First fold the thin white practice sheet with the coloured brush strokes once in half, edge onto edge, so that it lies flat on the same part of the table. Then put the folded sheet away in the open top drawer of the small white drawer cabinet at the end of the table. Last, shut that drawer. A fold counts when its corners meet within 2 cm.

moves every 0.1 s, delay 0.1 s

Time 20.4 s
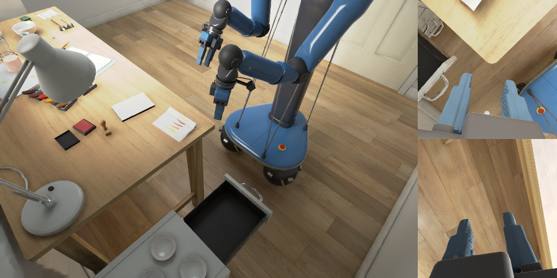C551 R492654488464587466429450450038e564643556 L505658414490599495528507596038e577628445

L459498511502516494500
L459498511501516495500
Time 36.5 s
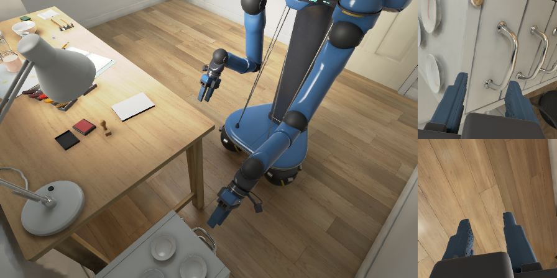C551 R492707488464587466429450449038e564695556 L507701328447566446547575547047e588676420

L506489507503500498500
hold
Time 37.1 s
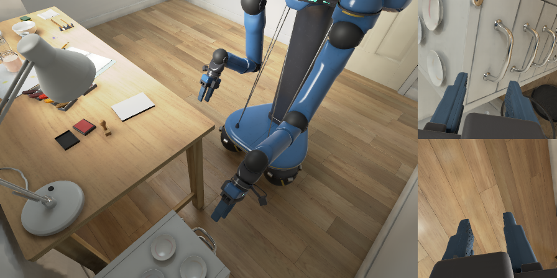C551 R492707488464587466429450449038e564695556 L509699330449568448548573549047e588676420

hold
hold
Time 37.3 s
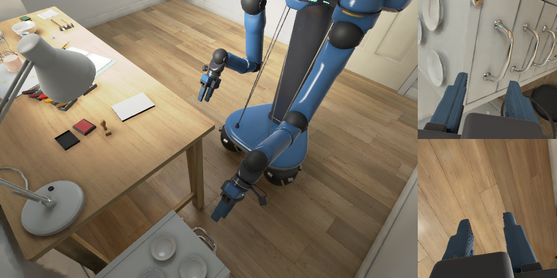C551 R492707488464587466429450449038e564695556 L509699330449568448548573549047e588676420

hold
hold
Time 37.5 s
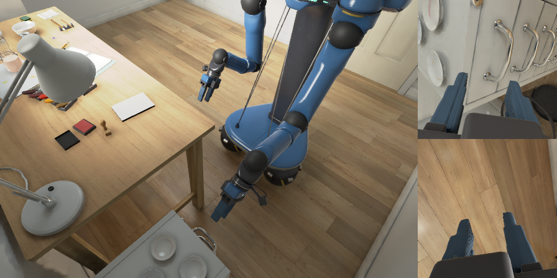C551 R492707488464587466429450449038e564695556 L509699330449568448548573549047e588676420

done
